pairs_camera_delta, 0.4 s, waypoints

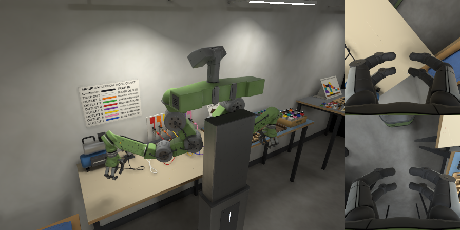R 676 221 1459, 3 92 39, -41 -34 85, 25, tips 18 -21 131, 18 21 130, -18 21 131, -18 -21 131. L -338 362 1218, 2 92 39, -30 38 -87, 25, tips 19 20 130, 18 -21 131, -18 -21 131, -18 20 131. Base. Camera 982, -3 -92 -39

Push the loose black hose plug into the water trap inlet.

R: position x=+2 y=+1 z=+0 rotation rx=-0.1 ry=+0.0 rz=+0.1 grip=-1 thumb thumb_x=+0 thumb_y=+0 thumb_z=+0 index index_x=+0 index_y=+1 index_z=+0 middle middle_x=+0 middle_y=+0 middle_z=+0 ring ring_x=+0 ring_y=-1 ring_z=+0 | L: position x=+46 y=+16 z=-60 rotation rx=-0.8 ry=-9.0 rz=-3.9 grip=-1 thumb thumb_x=+0 thumb_y=+0 thumb_z=+0 index index_x=+0 index_y=-1 index_z=+0 middle middle_x=+0 middle_y=+0 middle_z=+0 ring ring_x=+0 ring_y=+0 ring_z=+0 | base forward=+0 left=+0 turn_left=+0.0
